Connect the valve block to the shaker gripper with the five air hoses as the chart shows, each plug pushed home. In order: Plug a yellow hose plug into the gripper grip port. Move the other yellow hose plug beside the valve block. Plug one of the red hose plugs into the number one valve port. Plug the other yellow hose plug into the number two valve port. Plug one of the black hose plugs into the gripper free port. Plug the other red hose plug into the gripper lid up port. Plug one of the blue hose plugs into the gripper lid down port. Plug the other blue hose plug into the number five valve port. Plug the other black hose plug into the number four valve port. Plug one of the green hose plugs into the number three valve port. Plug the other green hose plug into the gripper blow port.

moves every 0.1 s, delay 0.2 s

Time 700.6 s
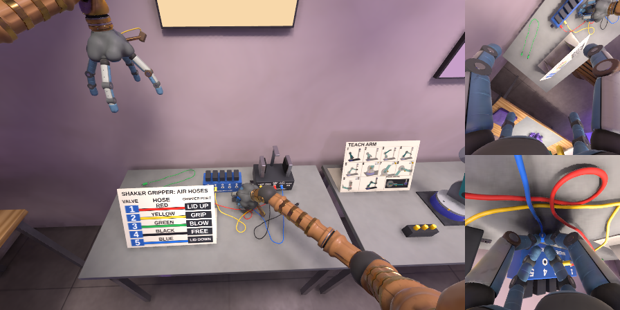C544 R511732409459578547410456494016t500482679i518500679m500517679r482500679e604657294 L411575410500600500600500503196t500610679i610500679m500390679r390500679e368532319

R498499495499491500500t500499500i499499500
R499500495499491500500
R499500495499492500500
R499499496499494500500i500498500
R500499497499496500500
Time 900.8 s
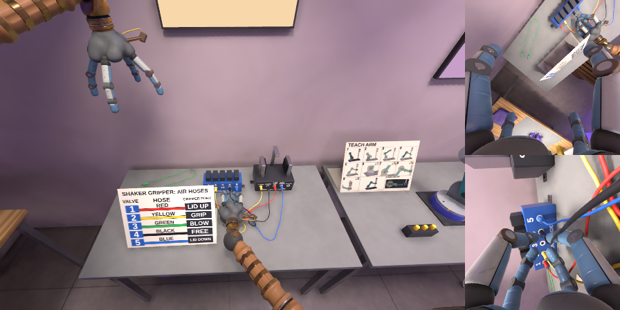C544 R499722403496530595423560477028t500476679i524500679m500524679r476500679e562678252 L412575411500600500600500503196t500610679i610500679m500390679r390500679e369533320

R502497494497499500500i499500500
R502497495e506500502
R502498497499500500500
hold
R501498499
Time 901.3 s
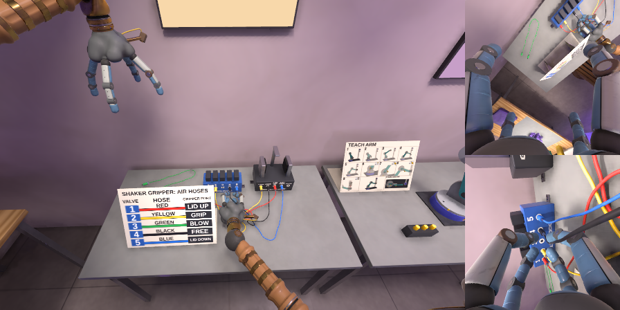C544 R500720400494534594424559474028t500476679i524500679m500524679r476500679e567678252 L412575411500600500600500503196t500610679i610500679m500390679r390500679e369533320

hold
hold
R501499499500500501500
R502499498499501503500i499499499
R502499496498503506500
R503499495496505509500
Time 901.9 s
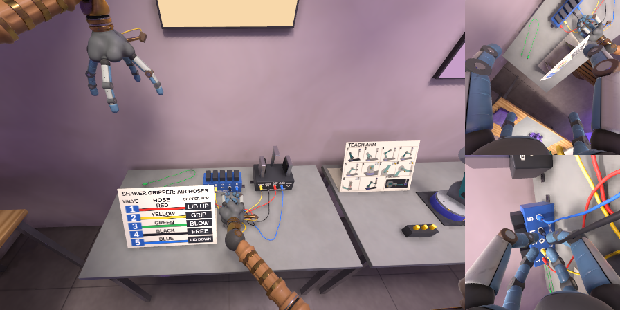C544 R500720400494535593423559473028t500476679i524500679m500524679r476500679e568678252 L412575411500600500600500503196t500610679i610500679m500390679r390500679e369533320

R505498496495506511500
R506496496495507512500
R506495495495507513500i501501500
R505496495495506513500
R505496495495507512500
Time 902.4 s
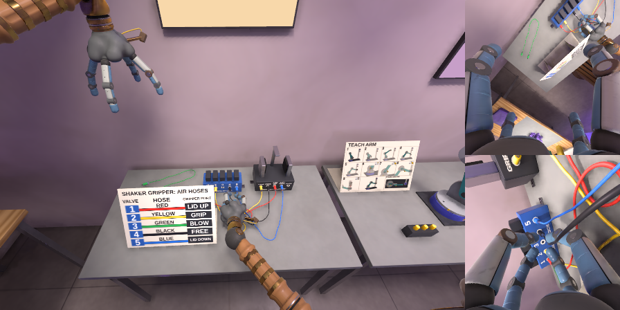C544 R502719398496542591411540478028t500476679i523499678m500524679r476500679e569678252 L412575411500600500600500503196t500610679i610500679m500390679r390500679e369533320

R505496495495507512500
R505495496495507512500
R505494496495507512500
R504493496495506513500
R504494496495506513500
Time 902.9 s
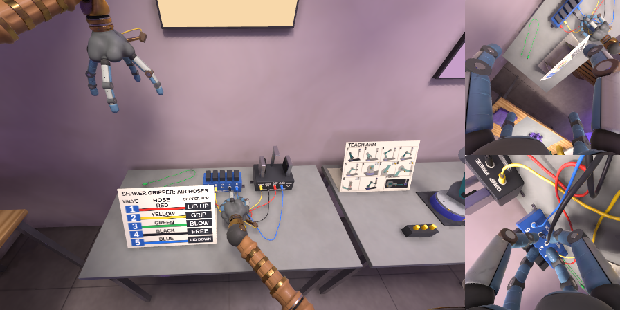C544 R504718396497549587402518487028t500476679i524500678m500524679r476500679e570678251 L412575411500600500600500503196t500610679i610500679m500390679r390500679e369533320

R503494496495507512500
R503493496495507512500
R502493496495506513500
R503493497495506513500
R503492497495507512500
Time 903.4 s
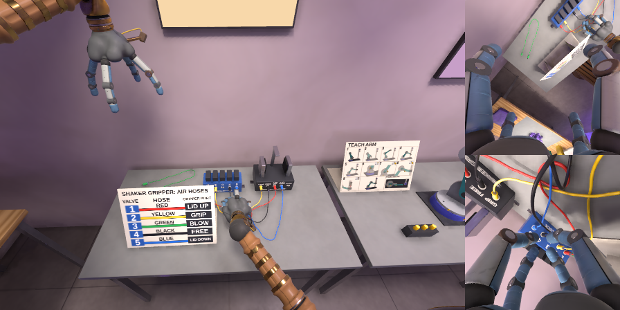C544 R505715394495556583400493499028t500476679i524500678m500524679r476500679e571678251 L412575411500600500600500503196t500610679i610500679m500390679r390500679e369533320

R503491496494507512500
R503491496495506513500
R504490497495506513500e499500502
R504489498495507512500
R504489498495506511500
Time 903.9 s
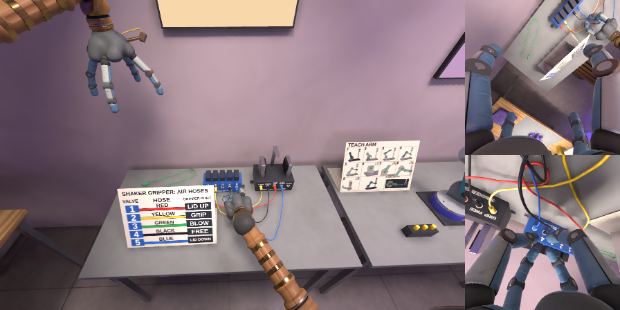C544 R506711392491562578406469514028t500476679i524500678m500524679r476500679e571678250 L412575411500600500600500503196t500610679i610500679m500390679r390500679e369533320

R506488499496506511500
R507485500496505510500
R508483501496504509500
R509481501497504508500
R509480502497504508500
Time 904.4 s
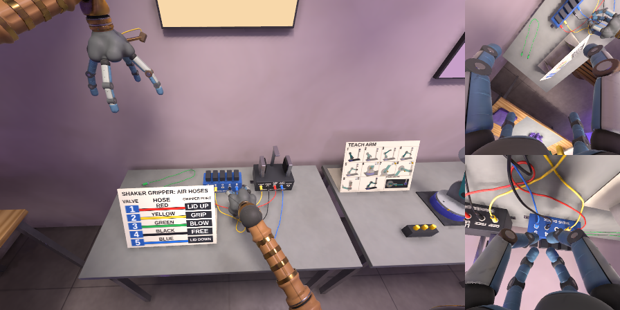C544 R509704392486566573417451528028t500476679i524500678m500524679r476500679e570678251 L412575411500600500600500503196t500610679i610500679m500390679r390500679e369533320

R508483502497504507500
R506488501498503504500
R504493501
R502498500500500501500
hold
